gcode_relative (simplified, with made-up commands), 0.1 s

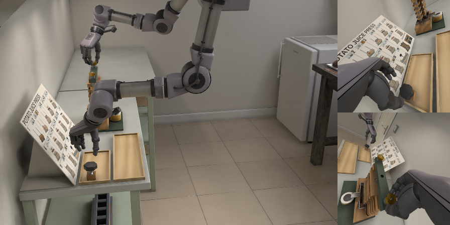R 551 -401 290, 1 -1 -100, 54 84 0, 27, tips 15 23 125, 22 65 125, 5 65 125, -11 40 66, -27 38 59. L 483 211 127, 0 0 -100, -79 61 0, 54, tips 15 -12 124, 24 -81 125, 5 -81 125, -11 -40 66, -27 -38 59. Base. Camera 205 1438 757, -1 -93 -37, -100 2 -2

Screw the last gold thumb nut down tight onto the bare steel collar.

T1 G91 G1 X-0.3 Y0.0 Z0.0 A-0.1 B0.1 C-11.5 S12.5
T1 M100 (thumb) 0.8 9.8 -2.1
T1 M100 (index) -0.1 -4.2 -0.9
T1 M100 (middle) 0.0 -4.4 0.0
T1 M100 (little) 0.3 0.1 -1.1
T2 G91 G1 X0.0 Y0.0 Z0.0 A0.0 B0.0 C0.0 S54.1
